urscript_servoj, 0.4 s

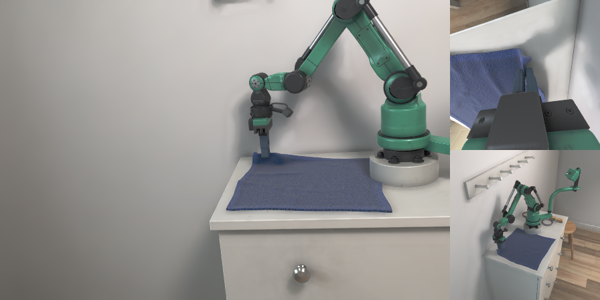R joints 64 33 140 0 90 -15, 149 -301 39, 0 0 -100, -75 -66 0, 4. Camera 892 661 402, -52 -81 -28, -82 56 -10
servoj([1.1125, 0.5744, 2.4516, 0.0026, 1.5722, -0.2613])
rq_move(242)

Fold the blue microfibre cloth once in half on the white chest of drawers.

servoj([0.9537, 0.2190, 2.1806, 0.0023, 1.5717, -0.0982])
rq_move(255)
